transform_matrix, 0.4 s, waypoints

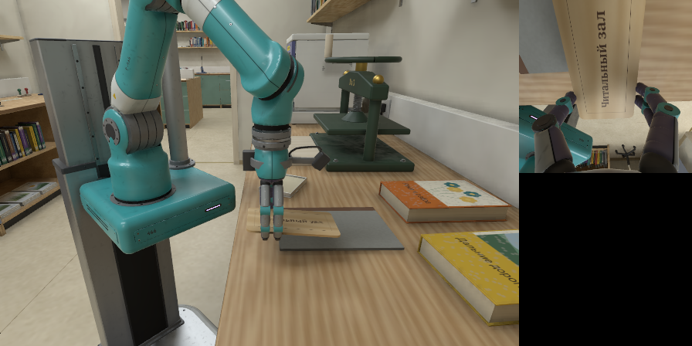R 416 68 69, 0 -1 -100, 72 -70 0, 76, tips 0 -46 123, 10 44 124, -10 44 124. Camera 727 -253 317, -68 65 -35, 69 72 -1
matrix: 0.695 0.719 -0.001 0.416 0.719 -0.695 -0.006 0.068 -0.005 0.003 -1.000 0.069; gripper: 0.076; thumb: 0.000 -0.046 0.123; index: 0.010 0.044 0.124; middle: -0.010 0.044 0.124

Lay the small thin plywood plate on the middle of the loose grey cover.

matrix: 0.704 0.710 -0.001 0.414 0.710 -0.704 0.002 0.167 0.001 -0.002 -1.000 0.059; gripper: 0.061; thumb: 0.000 -0.037 0.123; index: 0.010 0.037 0.124; middle: -0.010 0.037 0.124
